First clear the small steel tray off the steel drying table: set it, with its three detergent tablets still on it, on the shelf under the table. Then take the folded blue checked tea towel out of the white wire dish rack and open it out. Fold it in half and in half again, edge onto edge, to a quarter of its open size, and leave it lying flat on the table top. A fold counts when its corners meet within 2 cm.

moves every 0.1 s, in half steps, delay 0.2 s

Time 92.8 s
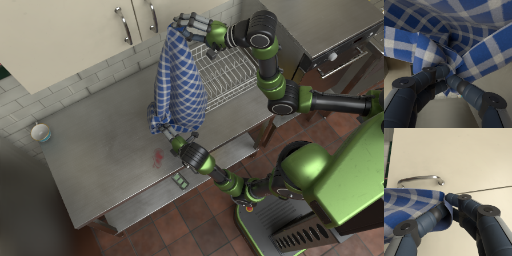C566 R488677405404486525514401497000t500496646i512505647m488505648e577747384 L467790375439524576515597481000t500507645i512494646m488494647e550826318

hold
hold
hold
hold
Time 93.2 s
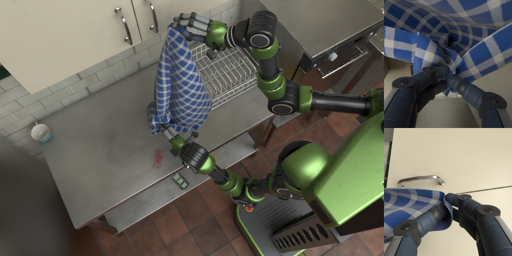C566 R488677405404486525514401497000t500496646i512505647m488505648e577747384 L467790375439524576515597481000t500507645i512494646m488494647e550826318

hold
hold
hold
hold
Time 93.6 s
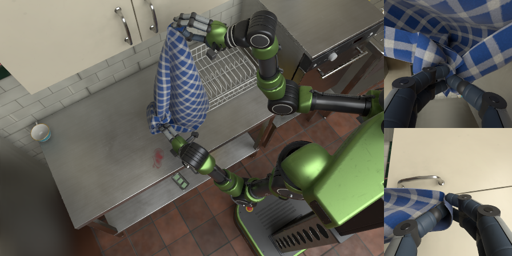C566 R488677405404486525514401497000t500496646i512505647m488505648e577747384 L467790375439524576515597481000t500507645i512494646m488494647e550826318

hold
hold
hold
hold
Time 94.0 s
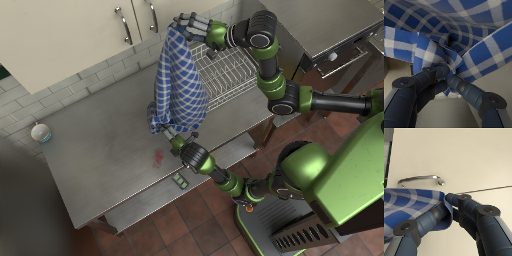C566 R488677405404486525514401497000t500496646i512505647m488505648e577747384 L467790375439524576515597481000t500507645i512494646m488494647e550826318

hold
hold
hold
hold
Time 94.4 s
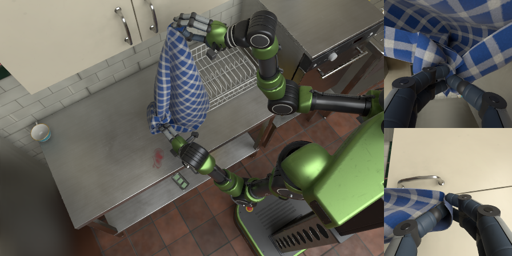C566 R488677405404486525514401497000t500496646i512505647m488505648e577747384 L467790375439524576515597481000t500507645i512494646m488494647e550826318

hold
hold
hold
hold
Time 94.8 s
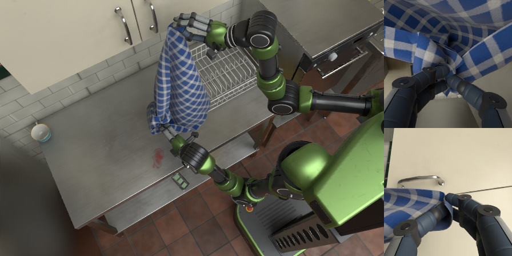C566 R488677405404486525514401497000t500496646i512505647m488505648e577747384 L467790375439524576515597481000t500507645i512494646m488494647e550826318

hold
hold
hold
hold
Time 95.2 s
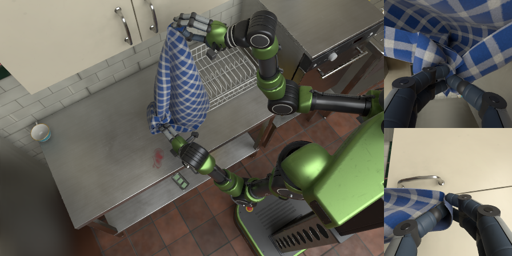C566 R488677405404486525514401497000t500496646i512505647m488505648e577747384 L467790375439524576515597481000t500507645i512494646m488494647e550826318

hold
hold
hold
hold
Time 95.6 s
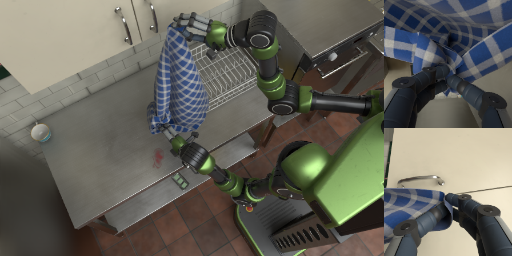C566 R488677405404486525514401497000t500496646i512505647m488505648e577747384 L467790375439524576515597481000t500507645i512494646m488494647e550826318

hold
hold
hold
L504498496499500501500
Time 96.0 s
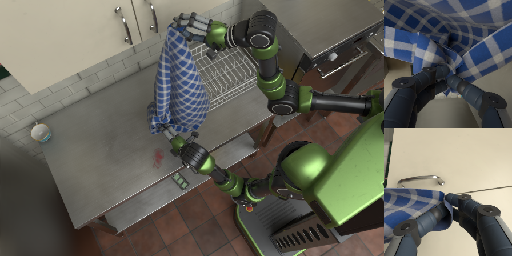C566 R488677405404486525514401497000t500496646i512505647m488505648e577747384 L467790375439524576515597481000t500507645i512494646m488494647e550826318

L506498494499502504500t500486492i500509495m500510494
L506498494497502506500t500505499i500493500m500493499
L506498494t500523501i500477501m500477501
L504500496510502493500t500528502i500474501m500474501
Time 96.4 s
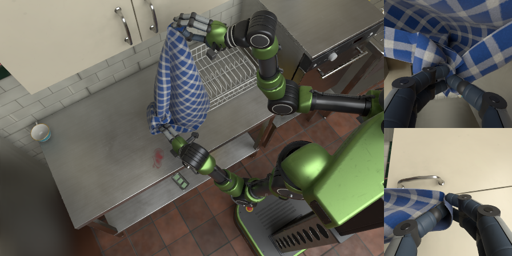C566 R488677405404486525514401497000t500496646i512505647m488505648e577747384 L467790374440524576514597480000t500507644i512493646m488493646e551826318

L501504496521504482500t500522501
L500508492529506475500t500510500
L499512484529508475500
L502512482527508473500i500499500
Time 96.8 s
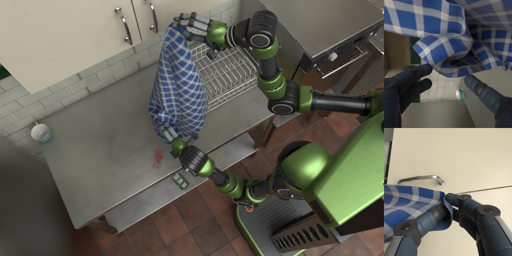C566 R488677405404486525514401497000t500496646i512505647m488505648e577747384 L467791374442522578519597486047t500533646i512469647m488469647e551826317

L503514480527508473500
L505514479529508472500
L505514479529508472500
L505514479529508469500
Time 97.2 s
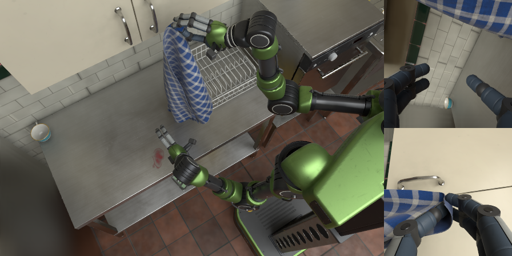C566 R488677405404486525514401497000t500496646i512505647m488505648e577747384 L467793371449518584533594501051t500534646i512467647m488467647e551826314

L503514480529506466500
L503514480529506466500
L503514480530504465500
L504514482530504465500
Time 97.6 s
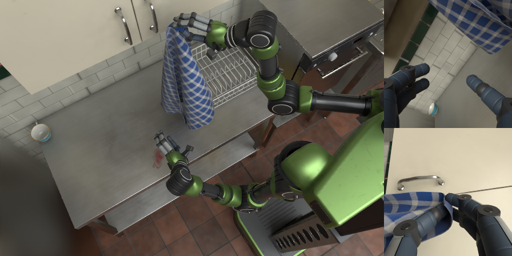C566 R488677405404486525514401497000t500496646i512505647m488505648e577747384 L467796368455512588550585514051t500534646i512467647m488467647e552826312

L504514482530504465500
L504514482529504464500
L503514480530504462500
L503514480529504461500
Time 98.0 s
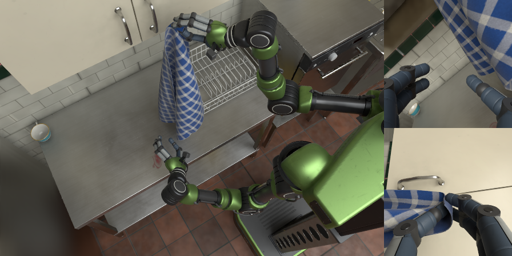C566 R488677405404486525514401497000t500496646i512505647m488505648e577747384 L468798365459505591567569527051t500534646i512467647m488467647e553827310

L503514480527504462500
L504514482526504464500
L504514482525504462500
L504512482525504462500
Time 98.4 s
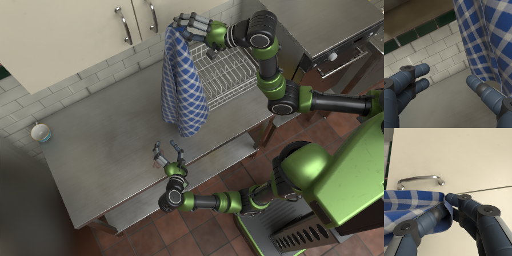C566 R488677405404486525514401497000t500496646i512505647m488505648e577747384 L468801361461499592581547535051t500534646i512467647m488467647e554827309

L504510484523504464500
L504508499520508466500
L503502511516512470500
L501498516512510480500
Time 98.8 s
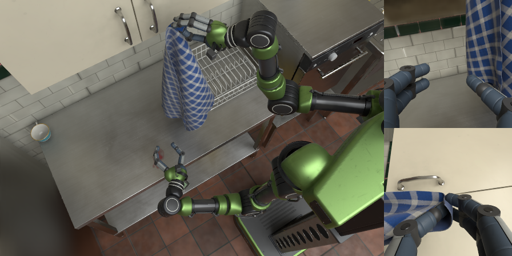C566 R488677405404486525514401497000t500496646i512505647m488505648e577747384 L468803359463494593590523538051t500534646i512467647m488467647e555827309

hold
L503498503
L504498499500500500500
hold
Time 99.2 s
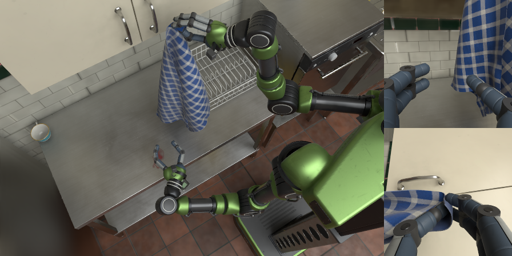C566 R488677405404486525514401497000t500496646i512505647m488505648e577747384 L468803361467492594593510534051t500534646i512467647m488467647e554827309

hold
hold
hold
hold
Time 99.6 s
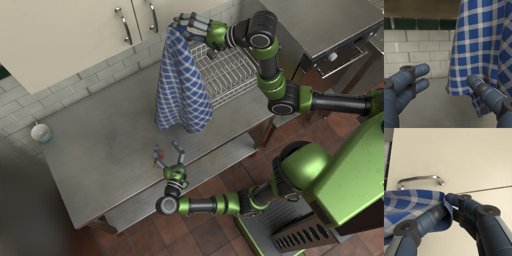C566 R488677405404486525514401497000t500496646i512505647m488505648e577747384 L468803361467492594593510534051t500534646i512467647m488467647e554827309

hold
hold
hold
hold
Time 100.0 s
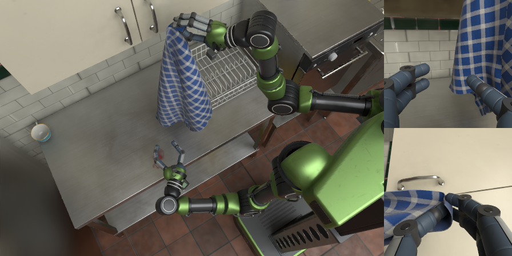C566 R488677405404486525514401497000t500496646i512505647m488505648e577747384 L468803361467492594593510534051t500534646i512467647m488467647e554827309

hold
hold
hold
hold
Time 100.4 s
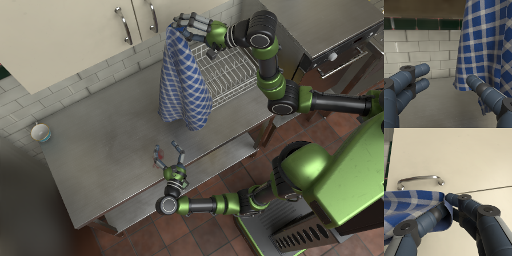C566 R488677405404486525514401497000t500496646i512505647m488505648e577747384 L468803361467492594593510534051t500534646i512467647m488467647e554827309

hold
hold
hold
hold
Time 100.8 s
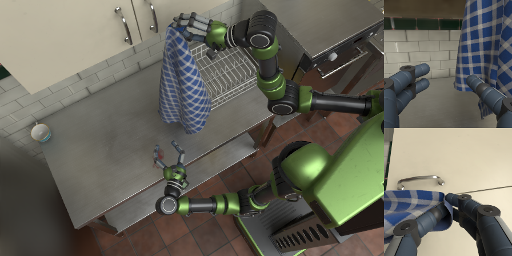C566 R488677405404486525514401497000t500496646i512505647m488505648e577747384 L468803361467492594593510534051t500534646i512467647m488467647e554827309

hold
hold
hold
hold
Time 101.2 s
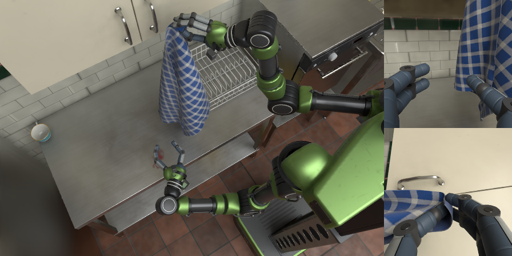C566 R488677405404486525514401497000t500496646i512505647m488505648e577747384 L468803361467492594593510534051t500534646i512467647m488467647e554827309

hold
hold
hold
hold
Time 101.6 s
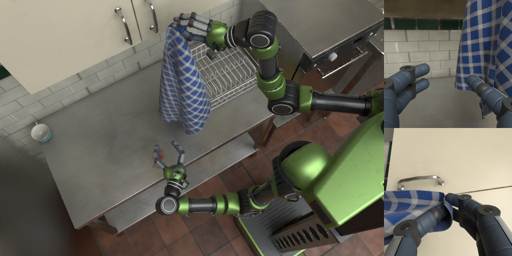C566 R488677405404486525514401497000t500496646i512505647m488505648e577747384 L468803361467492594593510534051t500534646i512467647m488467647e554827309

hold
hold
hold
hold
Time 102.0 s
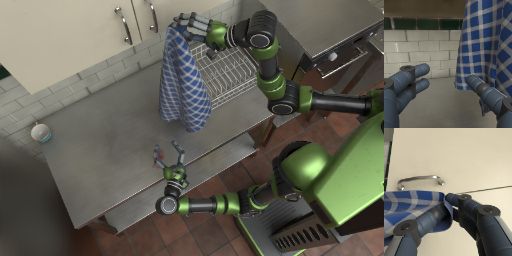C566 R488677405404486525514401497000t500496646i512505647m488505648e577747384 L468803361467492594593510534051t500534646i512467647m488467647e554827309

hold
hold
hold
hold
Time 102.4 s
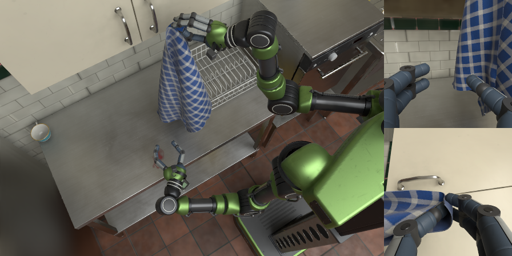C566 R488677405404486525514401497000t500496646i512505647m488505648e577747384 L468803361467492594593510534051t500534646i512467647m488467647e554827309

hold
hold
hold
hold
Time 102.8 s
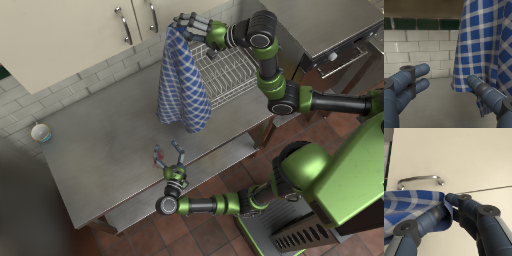C566 R488677405404486525514401497000t500496646i512505647m488505648e577747384 L468803361467492594593510534051t500534646i512467647m488467647e554827309

hold
hold
hold
hold
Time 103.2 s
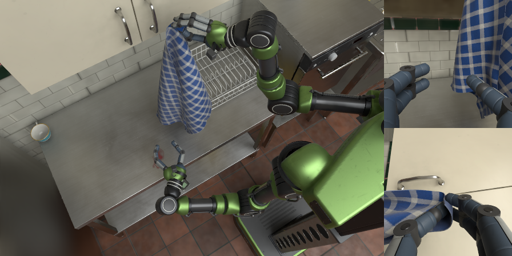C566 R488677405404486525514401497000t500496646i512505647m488505648e577747384 L468803361467492594593510534051t500534646i512467647m488467647e554827309

hold
hold
hold
hold
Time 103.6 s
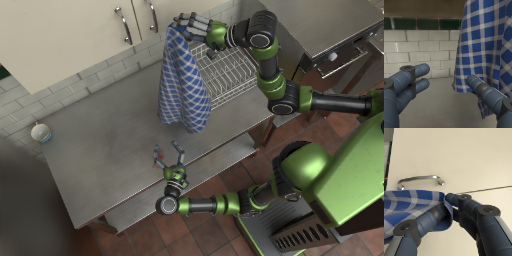C566 R488677405404486525514401497000t500496646i512505647m488505648e577747384 L468803361467492594593510534051t500534646i512467647m488467647e554827309

hold
hold
hold
hold
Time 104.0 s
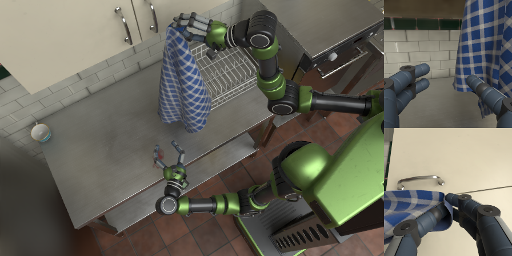C566 R488677405404486525514401497000t500496646i512505647m488505648e577747384 L468803361467492594593510534051t500534646i512467647m488467647e554827309

hold
hold
hold
hold
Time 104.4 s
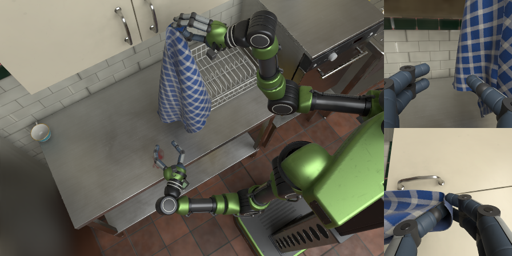C566 R488677405404486525514401497000t500496646i512505647m488505648e577747384 L468803361467492594593510534051t500534646i512467647m488467647e554827309

hold
hold
hold
hold
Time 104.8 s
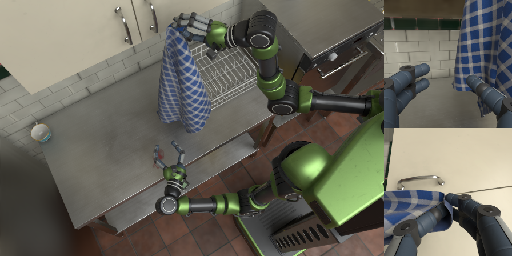C566 R488677405404486525514401497000t500496646i512505647m488505648e577747384 L468803361467492594593510534051t500534646i512467647m488467647e554827309

hold
hold
hold
L525514506500496497500t500496500i500504500m500504500
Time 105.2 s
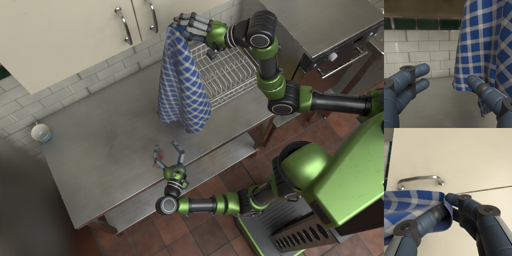C566 R488677405404486525514401497000t500496646i512505647m488505648e577747384 L468803361467492594593510534051t500534646i512467647m488467647e554827309

L551534512500494494500t500495500i500506500m500505500
L579554518500492492500t500495500m500505500
L594566522499494490500t500495500i500505500m500506500
L602570524499494487500t500494499i500505499m500505499
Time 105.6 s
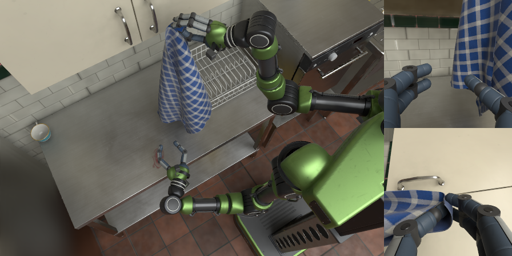C566 R488677405404486525514401497000t500496646i512505647m488505648e577747384 L472807362464493593593508536043t500531646i512471647m488470647e558828310

L600570522497494486500t500497500i500502500m500503500
L585560518496492487500t500499500i500501500m500501500
L568546515494492491500
L542528509496494496500
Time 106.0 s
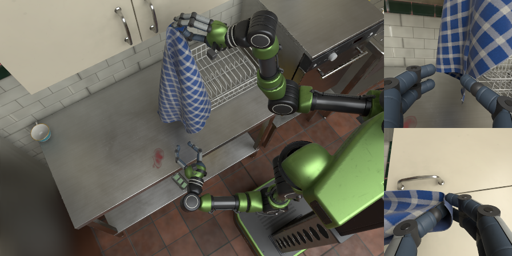C566 R488677405404486525514401497000t500496646i512505647m488505648e577747384 L488819366460497592592502540034t500526645i512475647m488475647e578829311

hold
hold
hold
hold
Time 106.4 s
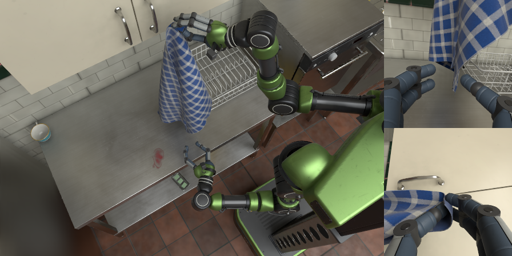C566 R488677405404486525514401497000t500496646i512505647m488505648e577747384 L495824367457500590590500543034t500526645i512475647m488475647e589827311

hold
L503498500
hold
L500498500
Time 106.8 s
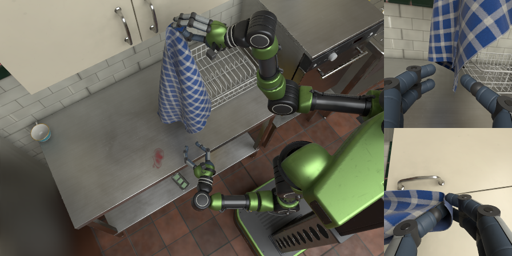C566 R488677405404486525514401497000t500496646i512505647m488505648e577747384 L495824367457500590590500543034t500526645i512475647m488475647e589828311

hold
hold
hold
hold
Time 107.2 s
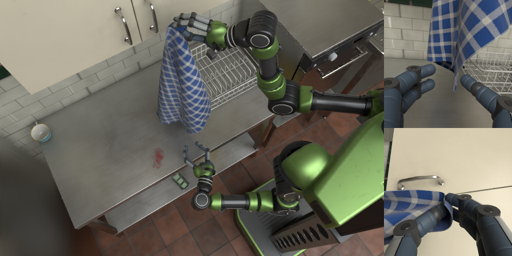C566 R488677405404486525514401497000t500496646i512505647m488505648e577747384 L494824368457500590590500543034t500526645i512475647m488475647e589828311

hold
hold
hold
L487498515499508501500
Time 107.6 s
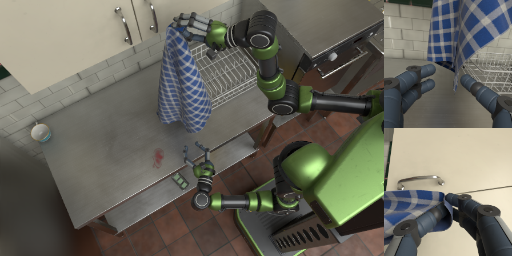C566 R488677405404486525514401497000t500496646i512505647m488505648e577747384 L494824368457500590590500543034t500526645i512475647m488475647e589828311

L468498534499514501500
L451496550497518503500
L446498556496518501500
L456498552497516500500
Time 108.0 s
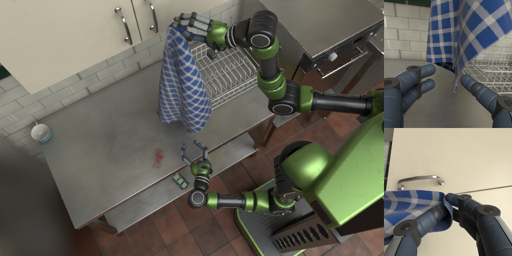C566 R488677405404486525514401497000t500496646i512505647m488505648e577747384 L491824371461500592592501539034t500526645i512475647m488475647e585828311

L471496545499516499500
L497496534500516500500
L517496526501516499500
L529498522501518499500
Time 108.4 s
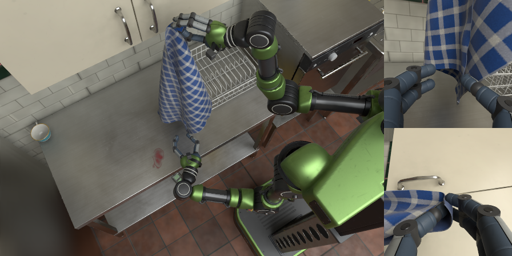C566 R487677405404486525513401497000t500496646i512505647m488505648e577747384 L484824380471501596596501529034t500526645i512475647m488475647e570829311

L532498519503516497500
L524498513
hold
L507498502501502501500
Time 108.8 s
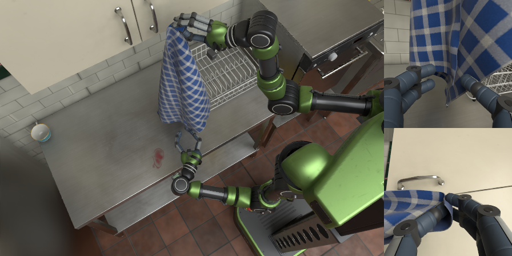C566 R488677405404486525514401497000t500496646i512505647m488505648e577747384 L488824384480501598598500520034t500526645i512475647m488475647e567829312

L504498499
hold
hold
hold
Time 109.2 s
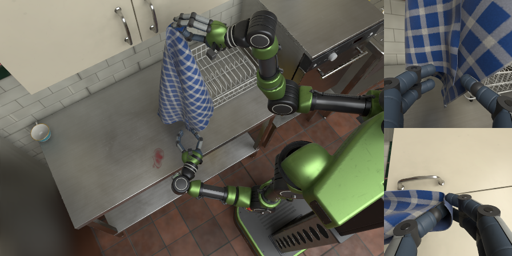C566 R488677405404486525514401497000t500496646i512505647m488505648e577747384 L489824384482500598598500518034t500526645i512475647m488475647e567829312

hold
hold
hold
hold
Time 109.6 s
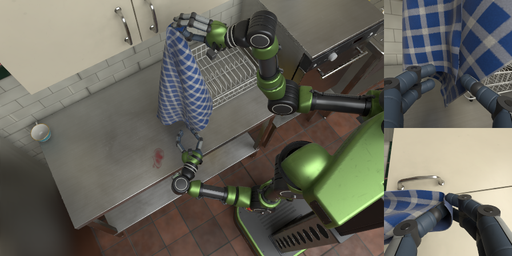C566 R488677405404486525514401497000t500496646i512505647m488505648e577747384 L489824384482500598598500518034t500526645i512475647m488475647e567829312

hold
hold
hold
hold
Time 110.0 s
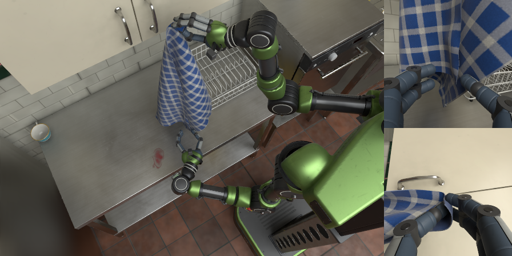C566 R488677405404486525514401497000t500496646i512505647m488505648e577747384 L489824384482500598598500518034t500526645i512475647m488475647e567829312

hold
hold
hold
hold
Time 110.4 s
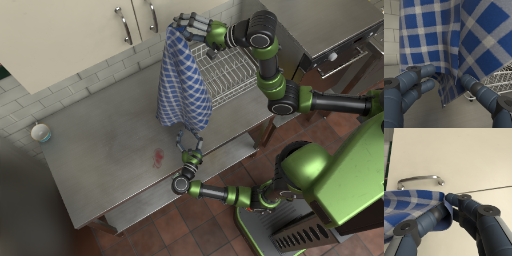C566 R488677405404486525514401497000t500496646i512505647m488505648e577747384 L489824384482500598598500518034t500526645i512475647m488475647e567829312

hold
hold
hold
hold
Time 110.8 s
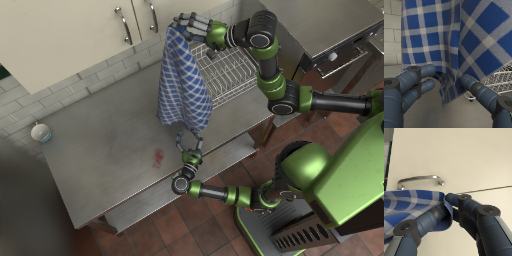C566 R488677405404486525514401497000t500496646i512505647m488505648e577747384 L489824384482500598598500518034t500526645i512475647m488475647e567829312

hold
hold
hold
hold
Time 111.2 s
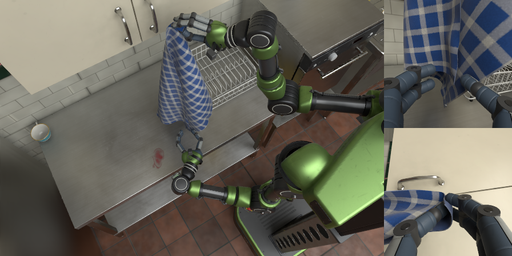C566 R488677405404486525514401497000t500496646i512505647m488505648e577747384 L489824384482500598598500518034t500526645i512475647m488475647e567829312

hold
hold
hold
hold
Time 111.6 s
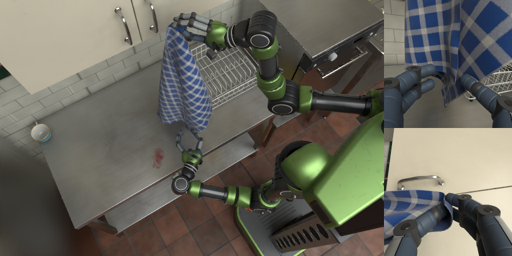C566 R488677405404486525514401497000t500496646i512505647m488505648e577747384 L489824384482500598598500518034t500526645i512475647m488475647e567829312

L500498508
L496498518
L490498527
L488498528
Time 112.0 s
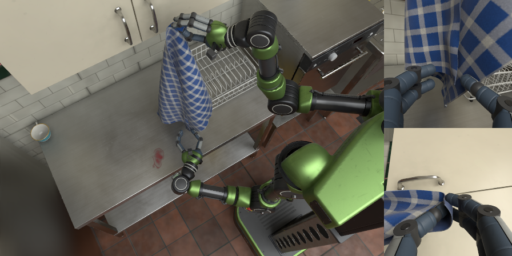C566 R488677405404486525514401497000t500496646i512505647m488505648e577747384 L489824385482500598598500518034t500526645i512475647m488475647e567829312

L486498525
L484496524
L484496524
L486496522
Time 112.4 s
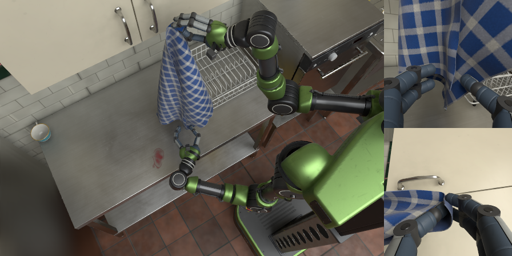C566 R488677405404486525514401497000t500496646i512505647m488505648e577747384 L486824389482500598598500518034t500526645i512475647m488475647e564828313

L490496515
hold
L501498501
hold
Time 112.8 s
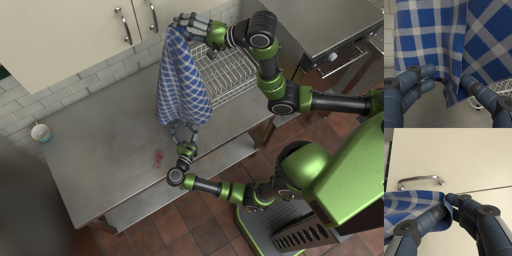C566 R488677405404486525514401497000t500496646i512505647m488505648e577747384 L483824393482500598598500518034t500526645i512475647m488475647e560828314

hold
hold
hold
hold
